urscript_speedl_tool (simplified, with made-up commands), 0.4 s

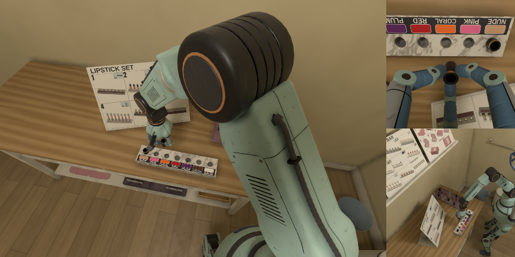R -121 631 364, 0 100 2, -75 -1 66, 15, tips 0 -15 146, 14 8 146, -14 7 146. Base. Head -3 56. Camera 746, 0 83 56, 100 0 0

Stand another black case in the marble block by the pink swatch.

speedl(in_tool([0.088, 0.046, 0.062, 0.01, -0.01, 0.09]), a=5)
rq_move(254)
set_thumb([0.000, 0.000, 0.000])
set_index([0.000, 0.000, 0.000])
set_middle([0.000, 0.000, 0.000])
set_base([0.000, 0.000, 0.000])
set_head([0.00, 0.00])
